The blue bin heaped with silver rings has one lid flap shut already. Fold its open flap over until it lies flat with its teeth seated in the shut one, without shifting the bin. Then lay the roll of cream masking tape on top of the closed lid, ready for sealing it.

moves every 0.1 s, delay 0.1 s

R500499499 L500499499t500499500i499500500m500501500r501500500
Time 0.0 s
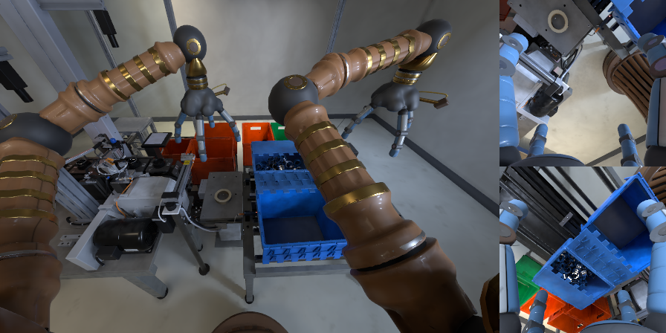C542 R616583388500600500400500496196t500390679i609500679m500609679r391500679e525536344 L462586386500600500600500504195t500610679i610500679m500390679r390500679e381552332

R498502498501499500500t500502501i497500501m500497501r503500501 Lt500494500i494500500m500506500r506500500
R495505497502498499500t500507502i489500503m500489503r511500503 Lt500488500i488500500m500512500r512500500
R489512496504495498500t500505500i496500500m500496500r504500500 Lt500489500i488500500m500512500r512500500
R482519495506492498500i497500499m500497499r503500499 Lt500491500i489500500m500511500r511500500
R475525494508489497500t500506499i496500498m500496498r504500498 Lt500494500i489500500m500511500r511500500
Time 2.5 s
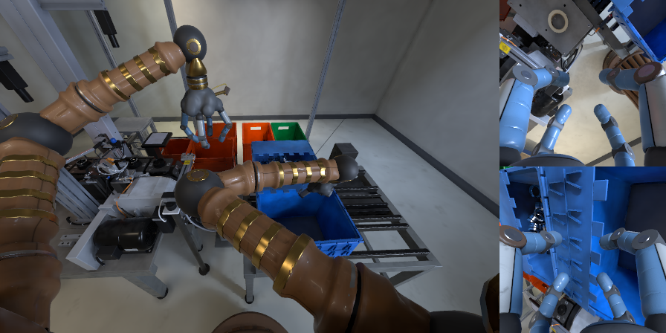C542 R570645384498583556432540438073t500449678i542500677m500542677r458500677e473576312 L463585386500600500600500504065t500544677i540500677m500460677r460500677e381552332

Rt500501501
L502499498
R502499498 L503498497
hold
hold
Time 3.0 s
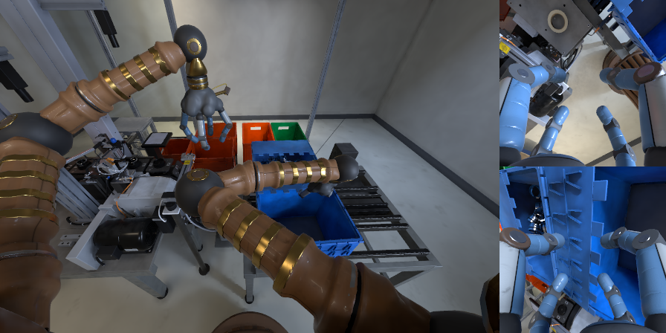C542 R570645384498583556432540438080t500450679i549500679m500549679r451500679e473576313 L463585386500600500600500504076t500548679i547500679m500453679r453500679e382551332

R501500499
R501505499
R501512499501500500500
R501522500
R501529501501500501500
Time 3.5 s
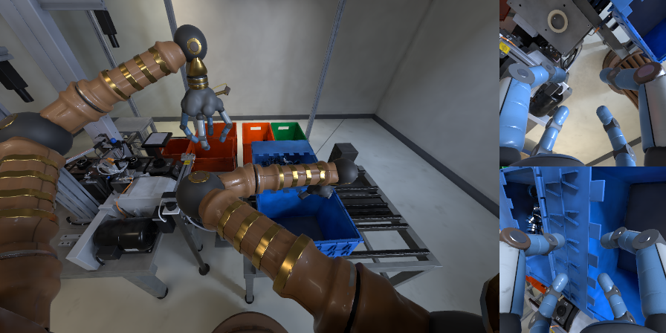C542 R570650384498583556432540439080t500450679i549500679m500549679r451500679e473580312 L463585386500600500600500504076t500548679i547500679m500453679r453500679e382551333

R501528507502500501500
R500521514
R499509521
R500496523
R501483521
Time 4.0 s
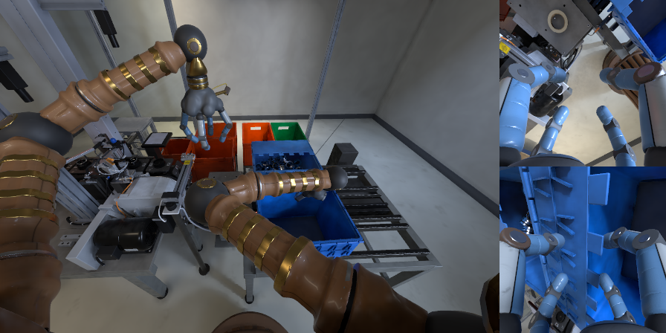C542 R569659393497582557432540439080t500450679i549500679m500550679r450500679e476584315 L463585386500600500600500504076t500548679i547500679m500453679r453500679e382551332

R502475518500500500500
R504472519499500500500
R506474520498500500500
R509476522497500500500
R512479523496500500500
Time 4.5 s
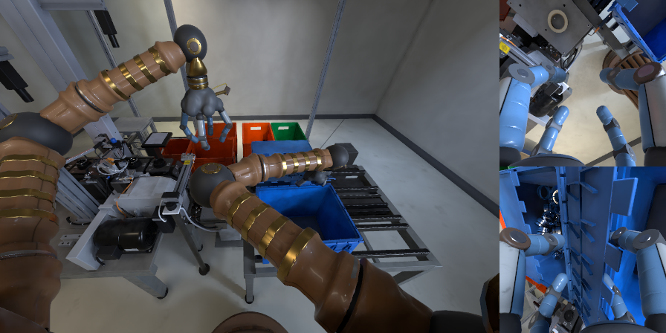C542 R571646403497583555432539438081t500450679i550500679m500551679r450500679e479577319 L463585386500600500600500504076t500548679i547500679m500453679r453500679e382551333

R512482525495500500500
R510485526494500499500m499498500
R507488525495500499500
R504491524496500500500
R503494522497500500500
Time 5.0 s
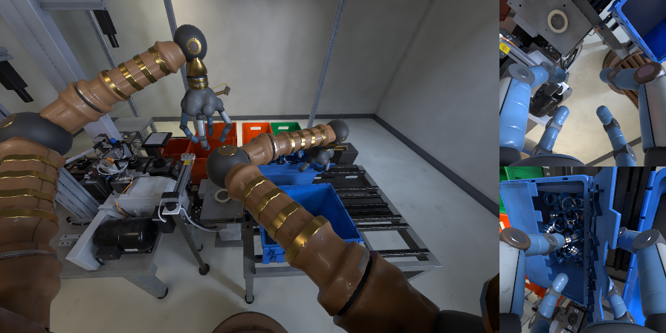C542 R576638418498589546432532434080t500450679i550500679m500550679r450500679e490570330 L463585385500600500600500504076t500548679i547500679m500453679r453500679e381551332

R502496520498500500500
R501498517499500500500
R500499514
R501500512500500500500
R501500510m500499499
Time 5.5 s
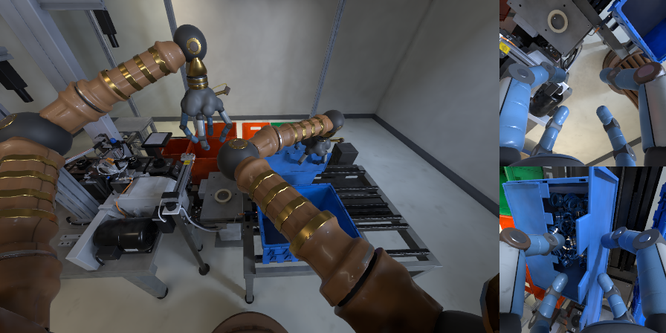C542 R576637428498590543432530433079t500450679i550500679m500549679r450500679e495569334 L463585385500600500600500504076t500548679i547500679m500453679r453500679e381551332

R501499505500500500500
R501499500m501500500
Rm500501500
hold
Rm500501500
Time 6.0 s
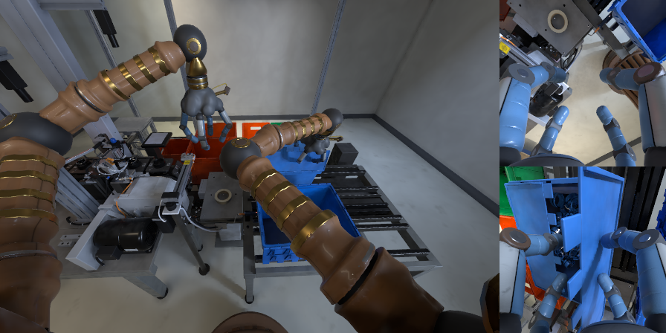C542 R576637429498590543432530433079t500450679i550500679m500549678r450500679e496569334 L463585385500600500600500504076t500548679i547500679m500453679r453500679e381551332

Rt500512502i497501503m500497503r503501503
Rt500536501i495502507m500493508r505502508
Rt500559492i490504510m499487510r510503510
Rt500562481i483504507m499484507r517503507
Rt500543481i485503503r515502503
Rt500525485m496486500r510501500
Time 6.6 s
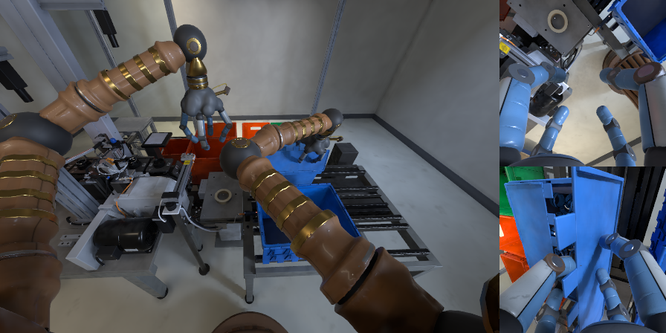C542 R576637429498591542432530433026t500501677i545505690m503547690r457503690e496569334 L463585385500600500600500504076t500548679i547500679m500453679r453500679e381551332

Ri496497500m496493500
Rt500510492i487495495m496483495r504499496
Rt500502498i482495482m495477480r507498483
R497502503t500493504i482493459m495474457r507497460 L500500499
Rt500491505i489491447m495483445r495497450
